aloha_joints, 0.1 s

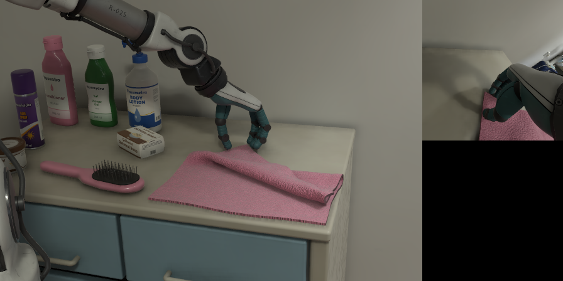R joints -35 58 -58 99 43 22 21, 932 -209 856, 0 0 -100, 59 -81 0, 35, tips 15 22 124, 21 71 125, 4 71 126, -13 72 122. Camera -103 -496 1305, 88 29 -38, 30 -95 -4
[-0.609, 1.016, -1.011, 1.723, 0.759, 0.389, 0.358, 0.36, 0.015, 0.022, 0.124, 0.021, 0.071, 0.125, 0.004, 0.071, 0.126, -0.013, 0.072, 0.122]

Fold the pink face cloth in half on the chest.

[-0.601, 1.026, -0.994, 1.725, 0.766, 0.371, 0.357, 0.36, 0.015, 0.022, 0.124, 0.021, 0.071, 0.125, 0.004, 0.072, 0.126, -0.012, 0.071, 0.122]
